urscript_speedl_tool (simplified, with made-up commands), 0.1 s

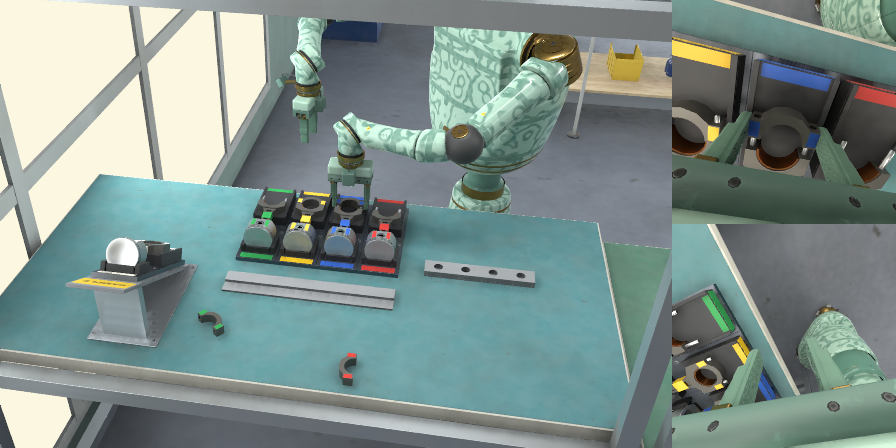R -65 991 1866, 1 100 0, 33 0 94, 50. L 46 1097 1683, 1 100 -1, 99 -1 -16, 71. Base. Camera 1152, 0 57 82, 100 -1 0

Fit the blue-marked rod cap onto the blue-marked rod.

right: speedl(in_tool([0.000, 0.000, 0.000, 0.00, 0.00, 0.00]), a=5)
right: rq_move(138)
left: speedl(in_tool([-0.020, 0.002, 0.000, 0.06, -0.01, 0.01]), a=5)
left: rq_move(128)
set_base([0.000, 0.000, 0.00])
